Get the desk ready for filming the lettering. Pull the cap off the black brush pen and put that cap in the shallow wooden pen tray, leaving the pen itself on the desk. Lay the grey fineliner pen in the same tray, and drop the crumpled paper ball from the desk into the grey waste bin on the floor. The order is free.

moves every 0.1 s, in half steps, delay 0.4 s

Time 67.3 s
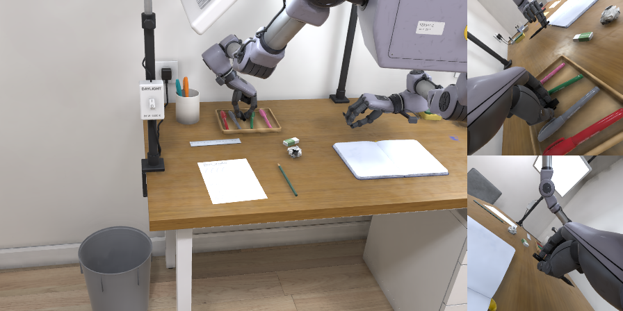C531 R603672609433574498426434487005t515536624i521557625m505556625r488543556l472540551e652623542 L515680633500600501401500489012t515471625i521442625m505445625r488457556l472459551e519607563

Lm500487501r500502504l500502504
Lt500502500m500486502r500503506l501503505
Lt500499500m500487502r500503507l501502505
Lt500498500m500491502r500501505l500501505
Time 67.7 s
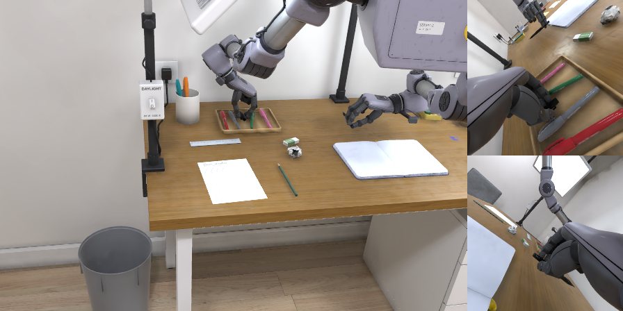C531 R603672609433574498426434487005t515536624i521557625m505556625r488543556l472540551e652623542 L515680633500600501401500489015t515472624i522440625m505444624r488457556l472459551e519607563

Lt500497500m500494502r500500504
hold
Rt500508498i500495498m500496498 Ll500500501
Lm500497502
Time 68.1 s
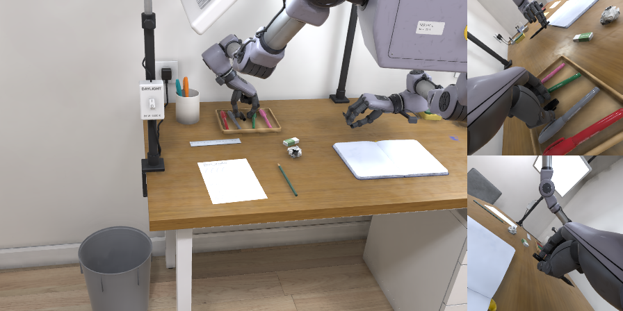C531 R603672609433574498426434487005t515536624i521557625m505556625r488543556l472540551e652623542 L515680633501600501401501489023t515473624i522436625m505434624r489460564l473462557e519606563

L504506498m500497503
L504502498m500497503
L503496497m500497502
L504488495
